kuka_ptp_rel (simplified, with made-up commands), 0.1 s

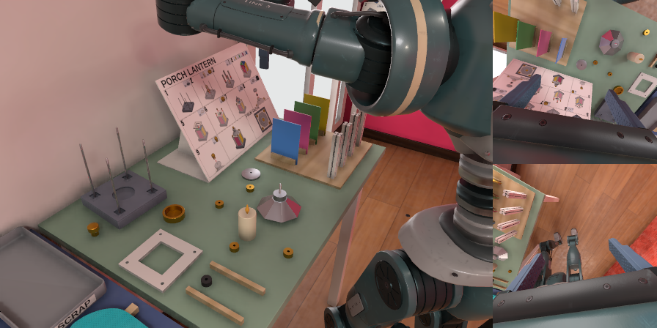R joints 91 52 -61 120 -73 115 -109, 357 -215 383, 0 0 -100, 0 -100 0, 110. L joints 109 63 -96 109 -78 97 -78, 419 295 327, 0 0 -100, -82 57 0, 110. Torso joints 457. Base. Camera -458 493 614, 82 -12 -55, -15 -99 0

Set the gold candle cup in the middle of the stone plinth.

L: PTP_REL {A1 -0.28, A2 2.49, A3 -0.18, A4 1.06, A5 -0.70, A6 -0.03, A7 2.18}
